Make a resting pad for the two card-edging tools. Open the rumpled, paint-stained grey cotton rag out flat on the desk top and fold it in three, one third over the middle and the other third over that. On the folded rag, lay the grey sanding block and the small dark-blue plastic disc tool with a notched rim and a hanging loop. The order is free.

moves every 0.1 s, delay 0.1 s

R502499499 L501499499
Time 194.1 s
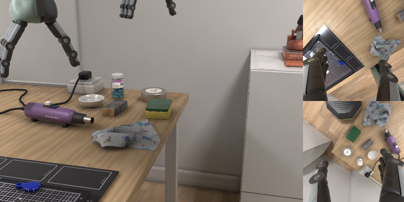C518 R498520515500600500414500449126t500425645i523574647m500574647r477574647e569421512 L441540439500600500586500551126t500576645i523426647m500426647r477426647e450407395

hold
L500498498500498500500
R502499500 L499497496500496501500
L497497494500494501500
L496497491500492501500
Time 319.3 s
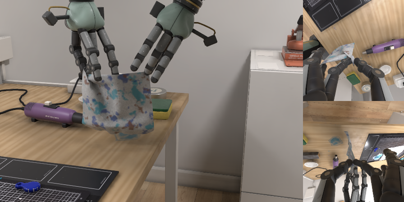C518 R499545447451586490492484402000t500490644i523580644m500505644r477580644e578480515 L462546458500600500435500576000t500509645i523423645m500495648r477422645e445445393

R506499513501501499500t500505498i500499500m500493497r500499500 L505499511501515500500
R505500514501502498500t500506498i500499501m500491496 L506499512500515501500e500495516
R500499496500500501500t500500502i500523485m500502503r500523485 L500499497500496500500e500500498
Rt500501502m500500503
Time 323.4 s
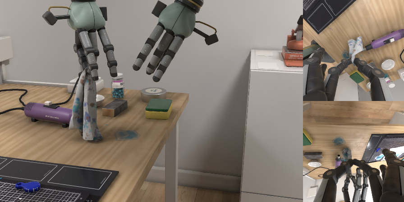C518 R500545449451587491491485402000t500492645i523578645m500504646r477577645e579480516 L463546460501600501441500581000t500509645i523423645m500495648r477422645e445445395

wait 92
R504499501500499501500t500511494i500501500m500483490r500502500 L502496499500501500500
R506500503500497502500t500503497i500510495m500494495r500510496 L502493499500503500500
R508500506500497503500t500490499i500514492m500510499r500517491 L503492500500503501500
R509500507500497504500t500485500i500519488m500517500r500514491 L503492500500503501500
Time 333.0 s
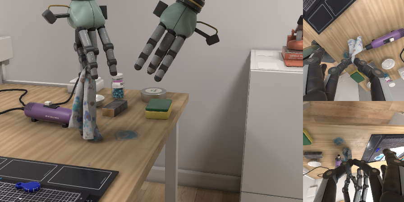C518 R501545450449586490494484401000t500491644i523583642m500505646r477584643e582481519 L463545459501600501444500583000t500509645i523423645m500495648r477422645e445444394

R509501507500497504500t500486501m500516501r500510493 L502491499500504500500
R509501507500496504500i500510492 L502491498499504500500
R509501507500496505500i500506495r500505496 L503490498499505500500
R509502508500496505500r500504496 L503490499500505500500
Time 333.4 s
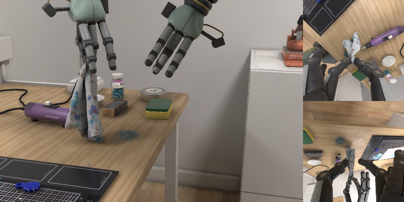C518 R504546453445582487500484401026t500478645i523600631m500521646r477596635e590483524 L463542459500600500448500586000t500509645i523423645m500495648r477422645e445443394

R509503509500496505500r500504497 L503489499500505500500
R509502508499495506500 L504489499500505500500
R509503509499495506500r500503497 L504489498500505500500
R509503509500495506500r500504496 L504489498500506501500
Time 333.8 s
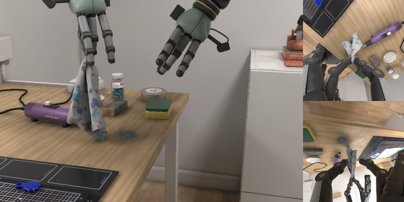C518 R507547457440578483507484401028t500476645i523603629m500522646r477597634e599485528 L464538459501600500454500589000t500509645i523423645m500495648r477422645e445442393

R509503508500495506500 L504489498500506501500
R508503508500495507500r500506495 L504490498499506500500
R507504508500495507500 L504491498499507500500
R507505508500495506500r500504496 L504491498500507500500e501492501
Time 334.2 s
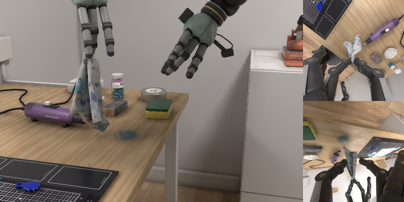C518 R510549461434572478516485402028t500476645i523603629m500522646r477599632e614488531 L466533458500600499464501593000t500509645i523423645m500495648r477422645e446440392

R506504508500494507500r500502498 L505490498500507500500e501489500
R505505507500494508500 L505490497500508500500e501491501
R504505507500494508500 L506491497500509500500e501494500
R503505507500494509500 L505492497500509500500
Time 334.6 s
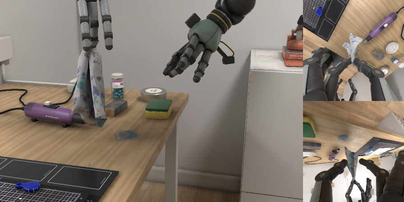C518 R512551464429565472526487404028t500476645i523603629m500522646r477602630e623489532 L467529457500600500475500597000t500509645i523423645m500495648r477422645e446436391

R504506507499494509500 L505492497500508500500
R503505507499495509500e515503499 L505492498500508500500
R503506505500495509500 L506493498500508500500
R503507505500495508500 L506493498500507500500e501493502
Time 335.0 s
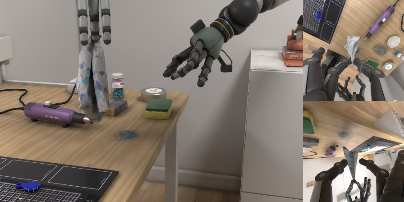C518 R513553467424555465536491407028t500476645i523603629m500522646r477602630e630492532 L469526456500600500487500599000t500509645i523423645m500494648r477422645e446435390

R502507505499495507500 L505493497500507500500e502492502
R501506506499495507500 L505494497500507500500e501493501
R501506504500495507500 L505495497500506500500e501496502
R501505504500496507500 L505496498500506500500
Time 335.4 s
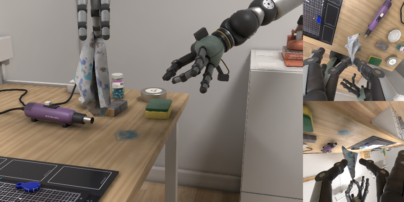C518 R513556469422547459544495410028t500476645i523603629m500522646r477602630e633493531 L471524455500600500498500600000t500509645i523423645m500494648r477422645e447432390

R501505503500496506500 L505496498500505500500
R501505504500496505500 L505496498500505500500
R501504502500497505500 L505496498500504500500
R501503502500498504500 L504497498500504500500
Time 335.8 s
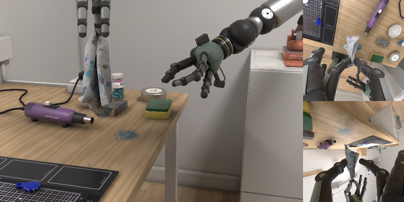C518 R513558471421540454549498413028t500476645i523603629m500522646r477602630e633495530 L472523455500600500506500600000t500509645i523423645m500494648r477422645e447432390

R501502501500498502500 L503498499
R501500500500499501500
hold
hold
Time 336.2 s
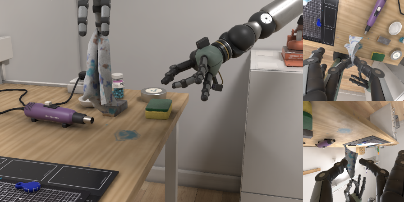C518 R513559471420538453551500414028t500476645i523603629m500522646r477602630e633495529 L473522454500600500508500600000t500509645i523423645m500494648r477422645e447432389

hold
hold
hold
hold
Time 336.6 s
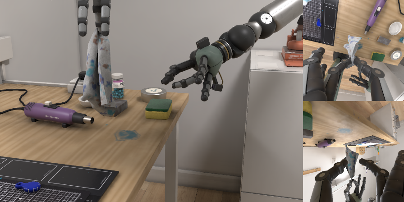C518 R513559471420538453551500414028t500476645i523603629m500522646r477602630e633495529 L473522455500600500508500600000t500509645i523423645m500494648r477422645e447432390

hold
hold
hold
hold
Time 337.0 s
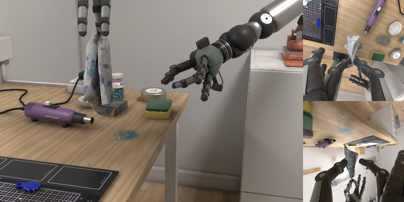C518 R513559471420538453551500414028t500476645i523603629m500522646r477602630e633495529 L473522455500600500508500600000t500509645i523423645m500494648r477422645e447432390

hold
hold
hold
hold
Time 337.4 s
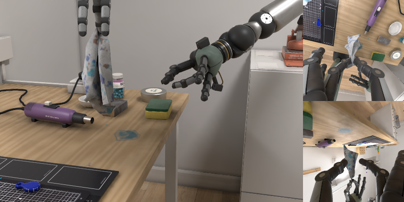C518 R513559471420538453551500414028t500476645i523603629m500522646r477602630e633495529 L473522455500600500508500600000t500509645i523423645m500494648r477422645e447432390

hold
hold
hold
hold
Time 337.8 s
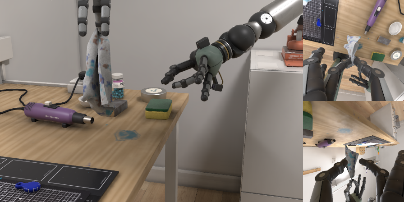C518 R513559471420538453551500414028t500476645i523603629m500522646r477602630e633495529 L473522455500600500508500600000t500509645i523423645m500494648r477422645e447432390

hold
hold
hold
hold
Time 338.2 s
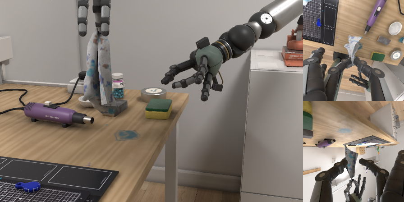C518 R513559471420538453551500414028t500476645i523603629m500522646r477602630e633495529 L473522455500600500508500600000t500509645i523423645m500494648r477422645e447432390

hold
hold
hold
hold
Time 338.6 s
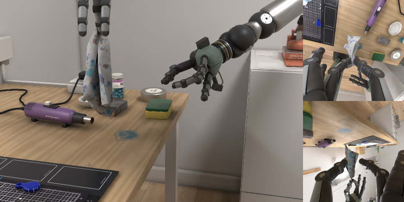C518 R513559471420538453551500414028t500476645i523603629m500522646r477602630e633495529 L473522455500600500508500600000t500509645i523423645m500494648r477422645e447432390

hold
hold
hold
hold
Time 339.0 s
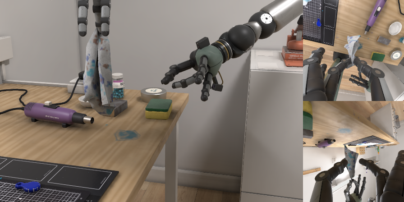C518 R513559471420538453551500414028t500476645i523603629m500522646r477602630e633495529 L473522455500600500508500600000t500509645i523423645m500494648r477422645e447432390

hold
hold
hold
hold
hold
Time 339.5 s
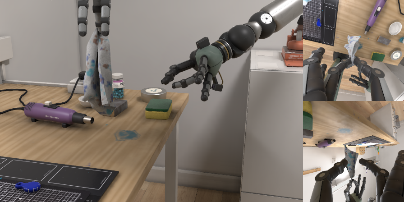C518 R513559471420538453551500414028t500476645i523603629m500522646r477602630e633495529 L473522455500600500508500600000t500509645i523423645m500494648r477422645e447432390

hold
hold
hold
hold
hold
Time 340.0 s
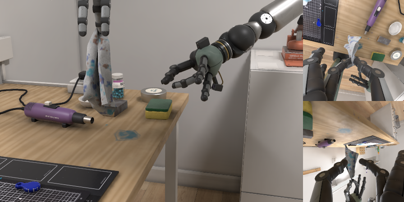C518 R513559471420538453551500414028t500476645i523603629m500522646r477602630e633495529 L473522455500600500508500600000t500509645i523423645m500494648r477422645e447432390

hold
hold
hold
hold
hold
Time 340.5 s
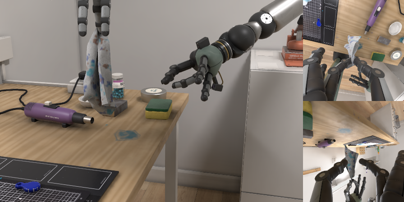C518 R513559471420538453551500414028t500476645i523603629m500522646r477602630e633495529 L473522455500600500508500600000t500509645i523423645m500494648r477422645e447432390

hold
hold
hold
hold
hold
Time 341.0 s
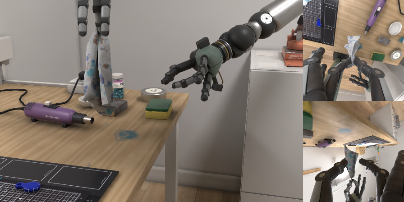C518 R513559471420538453551500414028t500476645i523603629m500522646r477602630e633495529 L473522455500600500508500600000t500509645i523423645m500494648r477422645e447432390

hold
hold
hold
hold
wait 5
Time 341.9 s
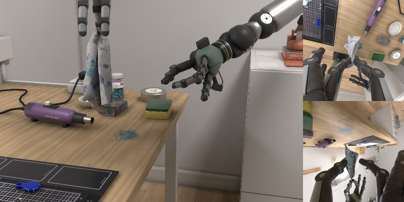C518 R513559471420538453551500414028t500476645i523603629m500522646r477602630e633495529 L473522455500600500508500600000t500509645i523423645m500494648r477422645e447432390

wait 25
R499500498
R497500497499500501500
R495500496
R495500496499500502500
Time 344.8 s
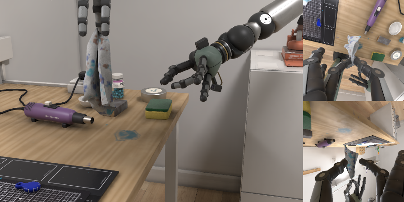C518 R512560471420537452551499414028t500476645i523603629m500522646r477602630e632496529 L473522455500600500508500600000t500509645i523423645m500494648r477422645e447432390

R494500495499499502500
R494500495499499502500
R492500495
R492500494499500502500
